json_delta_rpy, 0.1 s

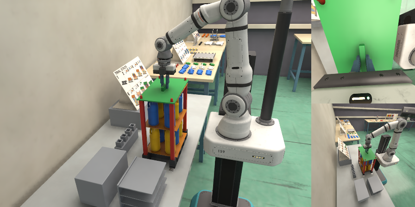R -39 -367 409, 0 0 -100, 0 100 0, 15. Base. Camera 1071 -20 868, -85 -31 -43, -32 95 -5

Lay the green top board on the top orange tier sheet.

{"arm": {"position": {"x": 0.0, "y": 0.0, "z": 1.0}, "rotation": {"roll": -0.3, "pitch": 0.1, "yaw": 0.0}, "grip": 0.44}}
